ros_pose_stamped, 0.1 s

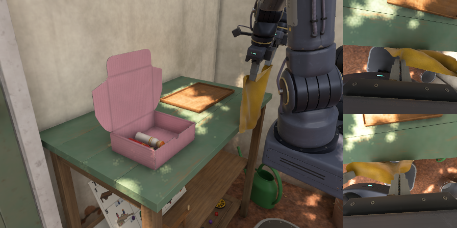R 327 -126 206, 10 19 -98, 19 -97 -17, 2. L 301 31 184, 17 -14 -97, 19 -97 18, 2. Base. Camera -128 836 427, 66 -63 -41, -69 -73 0
right_pose: {position: {x: 0.3274, y: -0.1261, z: 0.2061}, orientation: {x: -0.990, y: -0.093, z: -0.058, w: 0.093}}
right_gripper: {position: 0.0017}
left_pose: {position: {x: 0.3007, y: 0.0314, z: 0.1842}, orientation: {x: 0.988, y: 0.103, z: 0.078, w: 0.081}}
left_gripper: {position: 0.0020}
base: {forward: 0.0000, left: 0.0000, turn_left: 0.000}

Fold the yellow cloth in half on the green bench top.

right_pose: {position: {x: 0.3473, y: -0.1223, z: 0.2040}, orientation: {x: -0.990, y: -0.093, z: -0.059, w: 0.093}}
right_gripper: {position: 0.0000}
left_pose: {position: {x: 0.3214, y: 0.0353, z: 0.1812}, orientation: {x: 0.988, y: 0.103, z: 0.078, w: 0.080}}
left_gripper: {position: 0.0000}
